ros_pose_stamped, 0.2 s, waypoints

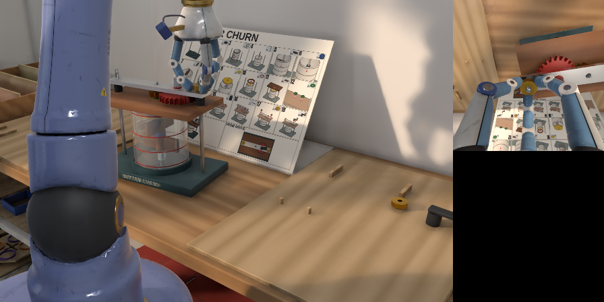R 470 169 211, 0 0 -100, 50 87 0, 24, tips 0 -20 146, 18 9 146, -17 9 146. Base. Camera -228 -477 475, 71 59 -39, 64 -77 -1
pose: {position: {x: 0.4702, y: 0.1692, z: 0.2114}, orientation: {x: -0.258, y: -0.966, z: 0.000, w: 0.001}}
gripper: {position: 0.0236}
thumb: {thumb_x: 0.0000, thumb_y: -0.0199, thumb_z: 0.1463}
index: {index_x: 0.0178, index_y: 0.0093, index_z: 0.1460}
middle: {middle_x: -0.0171, middle_y: 0.0090, middle_z: 0.1458}
base: {forward: 0.0000, left: 0.0000, turn_left: 0.000}

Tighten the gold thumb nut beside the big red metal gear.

pose: {position: {x: 0.4697, y: 0.1701, z: 0.2123}, orientation: {x: -0.258, y: -0.966, z: -0.001, w: 0.002}}
gripper: {position: 0.0086}
thumb: {thumb_x: 0.0000, thumb_y: -0.0109, thumb_z: 0.1428}
index: {index_x: 0.0075, index_y: 0.0029, index_z: 0.1410}
middle: {middle_x: -0.0085, middle_y: 0.0041, middle_z: 0.1419}
